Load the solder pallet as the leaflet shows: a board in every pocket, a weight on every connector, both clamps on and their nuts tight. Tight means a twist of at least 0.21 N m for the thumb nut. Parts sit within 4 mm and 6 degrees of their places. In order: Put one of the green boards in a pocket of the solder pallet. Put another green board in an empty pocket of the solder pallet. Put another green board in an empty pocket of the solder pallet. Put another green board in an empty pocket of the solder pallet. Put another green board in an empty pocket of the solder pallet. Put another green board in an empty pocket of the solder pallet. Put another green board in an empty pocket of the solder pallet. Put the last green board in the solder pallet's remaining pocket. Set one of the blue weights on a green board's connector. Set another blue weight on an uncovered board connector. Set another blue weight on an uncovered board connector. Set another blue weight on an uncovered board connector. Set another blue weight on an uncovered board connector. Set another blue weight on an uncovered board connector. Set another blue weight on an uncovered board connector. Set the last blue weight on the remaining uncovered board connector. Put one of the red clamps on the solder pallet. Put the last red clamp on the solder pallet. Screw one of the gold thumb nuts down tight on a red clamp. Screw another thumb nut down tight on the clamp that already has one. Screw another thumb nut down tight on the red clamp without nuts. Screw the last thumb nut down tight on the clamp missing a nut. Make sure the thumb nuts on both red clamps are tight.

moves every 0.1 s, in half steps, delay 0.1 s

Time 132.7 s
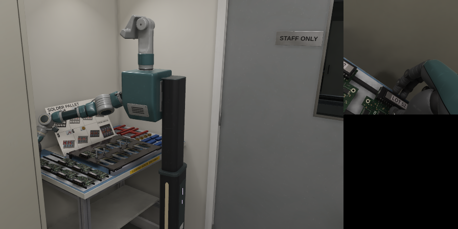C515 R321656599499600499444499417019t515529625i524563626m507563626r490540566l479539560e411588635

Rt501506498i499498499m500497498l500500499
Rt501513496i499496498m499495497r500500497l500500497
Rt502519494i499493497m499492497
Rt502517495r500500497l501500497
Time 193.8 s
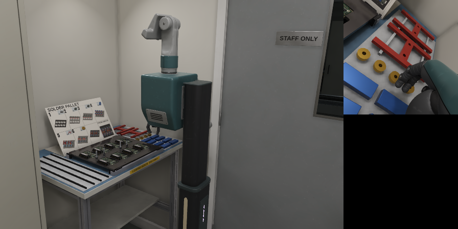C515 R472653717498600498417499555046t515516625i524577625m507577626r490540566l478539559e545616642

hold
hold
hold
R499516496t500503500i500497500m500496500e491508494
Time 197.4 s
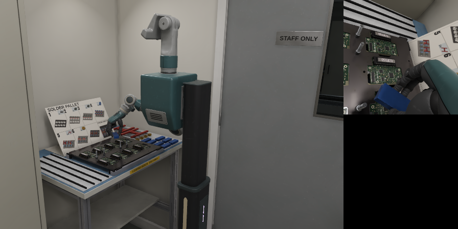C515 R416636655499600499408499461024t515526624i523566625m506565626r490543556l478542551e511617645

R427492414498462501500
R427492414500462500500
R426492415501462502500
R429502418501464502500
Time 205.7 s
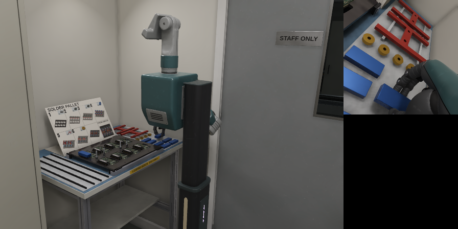C515 R481653711498600499420499560024t515527624i523566626m507566625r490540560l479540554e558613637

R432464438500440500500
R423472432500434500500
R420478429500432500500r500501499l500501498
R420482429498432501500e447496535
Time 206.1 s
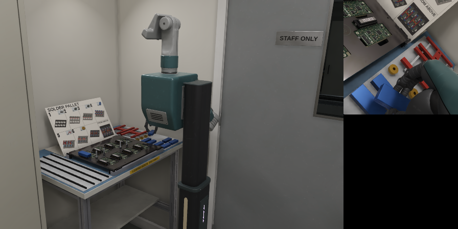C515 R468645699499600499403499523024t515527624i523566626m507566625r490541558l478541552e555609645

R420482429498432501500e433500533
R419482427498430501500r500501499e424500531
R419482427500432500500e416500530
R419482427500432500500
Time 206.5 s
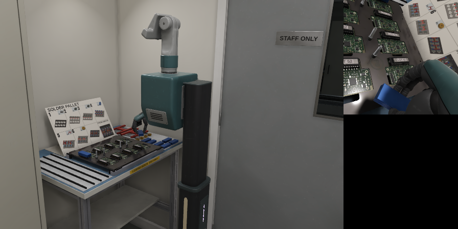C515 R450641684499600499404499471024t515527624i523566626m507566625r490542557l478541551e541608652

R420480429498432501500
R420480429498434501500
R420482429501448502500
R420482429501464502500
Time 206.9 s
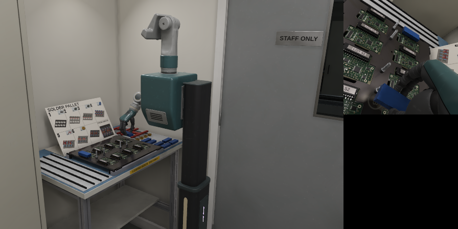C515 R433637669499600499430499428024t515527624i523566626m507566625r490542556l478541551e520607657

R420482429500482500500
R420482429
R420484429
R424490431
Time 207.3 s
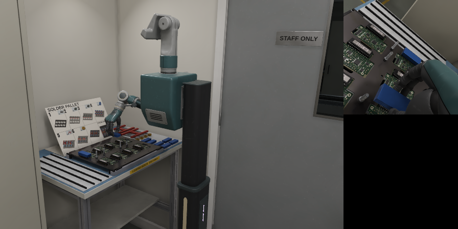C515 R415633654500600499444499417024t515527624i523566626m507566625r490542556l478541551e502607654

R431508436
R439528445
R458548461
R475558476
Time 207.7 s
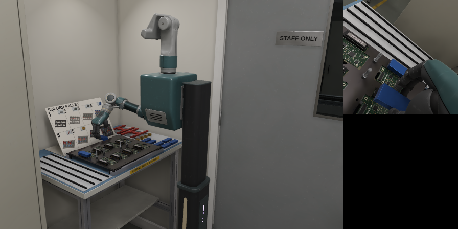C515 R400635640500600499444499417024t515527624i523566626m507566625r490542556l478541551e488608648

R490552485
R497536492
R500518497
hold
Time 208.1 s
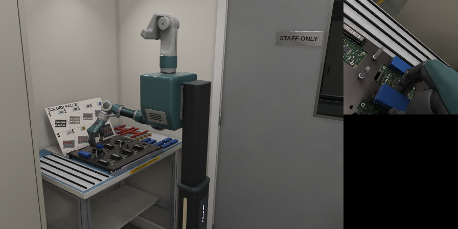C515 R396646637500600499444499417024t515527624i523566626m507566625r490542556l478541551e487610644

hold
hold
R500506497498500501500
R502512496498502504500
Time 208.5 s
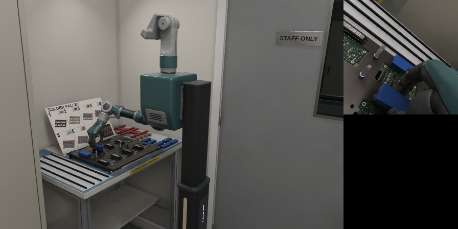C515 R396647637499600499443499417024t515527624i523566626m507566625r490542556l478541551e487610644

R502514496
R500510497
R500506497
R500504497
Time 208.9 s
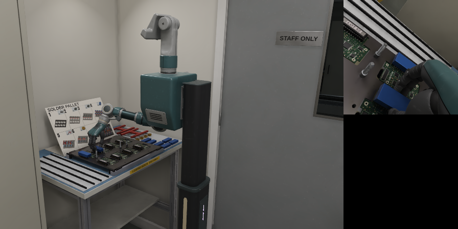C515 R396650637498600498443497418024t515527624i523566626m507566625r490542556l478541551e488612643

hold
hold
hold
R500500497t501509498i500496499m499496499
Rt500501500i500499500m500499500
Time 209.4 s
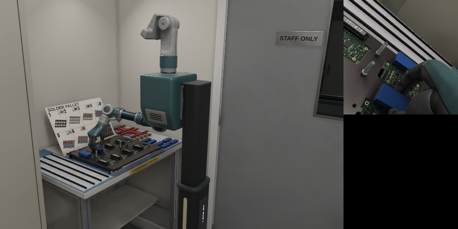C515 R396650637498600498443497418024t515526624i523566626m507566625r490542556l478541551e488612643

Rt500499500i500501500m500501500
Rt500499500i500502500m500502500
R500498497t500498500i500502500m500502500
R500494497t500498500i500503500m500503500
R500486497t500492500i500508500m500508500r500500503l500500502
R503476498i500509500m500508500r500499504l500499503
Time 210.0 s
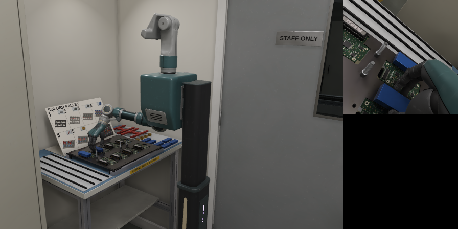C515 R396650637498600498443497418031t515523625i524569626m507569626r490542556l478541551e488612643

R513460505r500497505l501498506
R529450514r500499505l500499503
R555456530r500500504
R579470539499500498500r500501503l500500502
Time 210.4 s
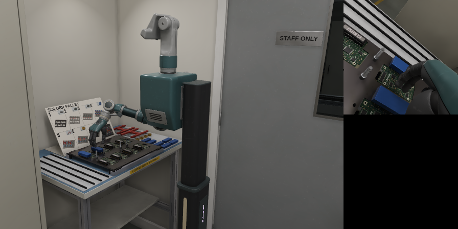C515 R399642639497600498443497418046t515516625i524578626m507577626r490540562l478540556e490611646

R593482549r500500502
R597492551r500500502
R597496551499502498500l500500502
R597496551500508500500
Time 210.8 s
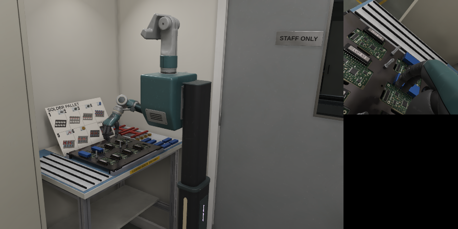C515 R418638649498600498443497418046t515516625i524578626m507577626r490540565l478540558e507610652

R596496550502530499500e606498504
R596496550500554497500l501499501e619500492
R595496548499568498500e625494483
R592496547499572498500e622488475
